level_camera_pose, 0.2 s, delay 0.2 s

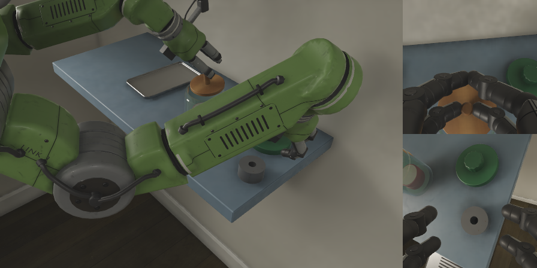R 151 447 560, -3 82 57, 86 32 -40, 65, tips 18 -41 146, 18 40 146, -18 40 146, -18 -41 146. L 40 427 774, 57 73 39, 57 -1 -82, 0, tips 19 3 146, 18 -7 146, -18 -15 146, -18 10 146. Base. Camera 1446, 3 63 78, 100 -4 0
R538612390497582557586532460065t500500500i500500500m500500500r500500500 L510607443557573539557499418000t500500500i500500500m500500500r500500500 B500500500

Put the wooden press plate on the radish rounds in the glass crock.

R538612390497582557586532459066t500499500 L509607443558571539557499418000t500487493i500518491m500518492r500482491
